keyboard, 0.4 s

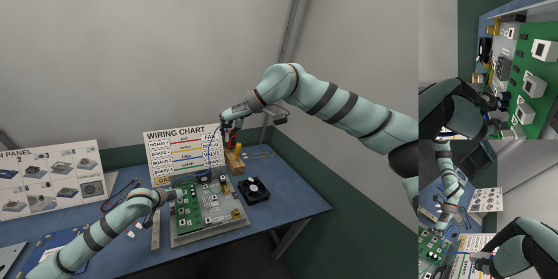R 56 238 371, -9 98 19, -99 -11 7, 0, tips 12 30 104, 13 48 106, 5 38 52. L -135 548 370, -7 78 62, -97 9 -22, 0, tips 12 -30 104, 13 -48 105, 6 -37 53. Base. Camera 642, 0 57 82, 100 0 0

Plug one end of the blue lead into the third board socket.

R> d3 f14 i4 q2 x1 L> f13
